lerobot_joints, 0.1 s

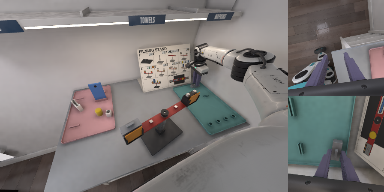R joints 89 51 -109 34 -90 78 -93, 517 -652 903, -6 -26 -96, 98 -21 0, 26. L joints 97 84 -74 131 -74 106 -51, 300 340 1057, 0 0 -100, 98 -19 0, 45. Torso joints 389. Base. Head -25 45. Camera 144 -34 1360, 64 -30 -71, -42 -91 0
{"right_j1.pos": 89.3, "right_j2.pos": 51.0, "right_j3.pos": -109.4, "right_j4.pos": 33.6, "right_j5.pos": -89.5, "right_j6.pos": 77.7, "right_j7.pos": -93.3, "right_grip.pos": 20, "left_j1.pos": 96.6, "left_j2.pos": 84.0, "left_j3.pos": -73.6, "left_j4.pos": 131.4, "left_j5.pos": -73.8, "left_j6.pos": 106.4, "left_j7.pos": -50.8, "left_grip.pos": 36, "t1.pos": 388.8, "forward.pos": 0.0, "left.pos": 0.0, "turn_left.pos": 0.0, "pan.pos": -24.9, "tilt.pos": 45.0}

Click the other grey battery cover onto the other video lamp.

{"right_j1.pos": 89.5, "right_j2.pos": 51.5, "right_j3.pos": -109.4, "right_j4.pos": 34.5, "right_j5.pos": -89.7, "right_j6.pos": 77.5, "right_j7.pos": -92.8, "right_grip.pos": 20, "left_j1.pos": 96.6, "left_j2.pos": 84.0, "left_j3.pos": -73.6, "left_j4.pos": 131.4, "left_j5.pos": -73.8, "left_j6.pos": 106.4, "left_j7.pos": -50.7, "left_grip.pos": 36, "t1.pos": 388.8, "forward.pos": 0.0, "left.pos": 0.0, "turn_left.pos": 0.0, "pan.pos": -24.9, "tilt.pos": 45.0}
